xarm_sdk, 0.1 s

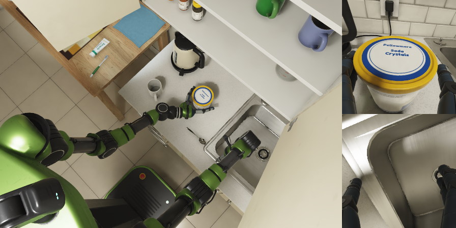R 599 -223 33, 8 5 -100, 97 -25 6, 126, tips 0 -75 146, 12 74 147, -12 74 147. L 705 73 85, 96 -9 -26, -9 -100 0, 126, tips 0 75 146, 12 -75 146, -12 -74 146. Camera 289 -221 1489, 16 24 -96, 70 -71 -6
right.set_servo_cartesian([599.1, -222.9, 33.2, 176.5, -3.7, 75.4])
right.set_gripper_position(850)
right.move_thumb(0.0, -74.8, 145.6)
right.move_index(11.5, 73.6, 146.7)
right.move_middle(-11.5, 73.6, 146.7)
left.set_servo_cartesian([705.2, 72.6, 85.0, 179.6, -74.7, -4.7])
left.set_gripper_position(850)
left.move_thumb(0.0, 75.3, 145.6)
left.move_index(11.5, -74.5, 146.3)
left.move_middle(-11.5, -73.8, 146.4)

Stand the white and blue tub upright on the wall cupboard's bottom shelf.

right.set_servo_cartesian([599.1, -223.0, 33.1, 176.5, -3.7, 75.5])
left.set_servo_cartesian([709.4, 76.1, 61.5, 179.6, -74.6, -4.6])
left.move_thumb(0.0, 74.3, 145.7)
left.move_index(11.5, -74.5, 146.1)
left.move_middle(-11.5, -74.4, 146.4)
